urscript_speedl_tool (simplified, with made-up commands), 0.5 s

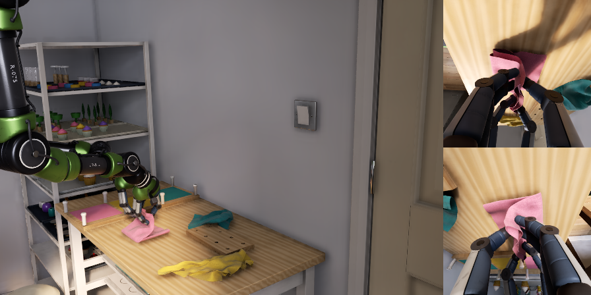R -262 533 1374, -9 96 26, -84 7 -53, 0, tips 0 -8 146, 12 4 148, -12 5 147. L -310 532 1432, 22 96 -15, 75 -7 65, 0, tips 0 9 147, 12 -5 148, -12 -5 148. Base. Camera 1383, -1 21 98, 100 3 0

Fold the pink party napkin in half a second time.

right: speedl(in_tool([0.005, -0.016, 0.017, -0.05, 0.01, 0.00]), a=5)
right: rq_move(255)
right: set_thumb([0.000, 0.000, 0.000])
right: set_index([0.000, 0.000, 0.000])
right: set_middle([0.000, 0.000, 0.000])
left: speedl(in_tool([0.003, 0.016, 0.019, 0.04, -0.01, -0.01]), a=5)
left: rq_move(255)
left: set_thumb([0.000, 0.000, 0.000])
left: set_index([0.000, 0.000, 0.000])
left: set_middle([0.000, 0.000, 0.000])
set_base([0.000, 0.000, 0.000])
